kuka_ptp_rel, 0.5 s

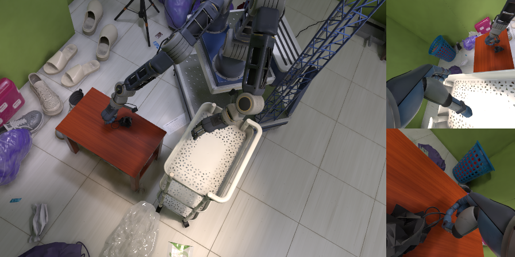R joints -46 85 -31 72 -53 -19 83, 773 180 375, 0 0 -100, 90 43 0, 0, tips 14 30 91, 16 40 92, 6 37 55, -8 35 48. L joints 64 12 -4 115 49 49 -100, 451 482 792, 0 0 -100, -100 0 0, 81, tips 13 10 103, 18 -89 104, 3 -89 105, -11 -90 102. Torso joints 257. Camera 794 878 1842, -25 -35 -90, -95 28 16

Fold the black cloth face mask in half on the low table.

R: PTP_REL {A1 0.82, A2 2.33, A3 0.52, A4 -3.09, A5 1.07, A6 2.17, A7 0.66}
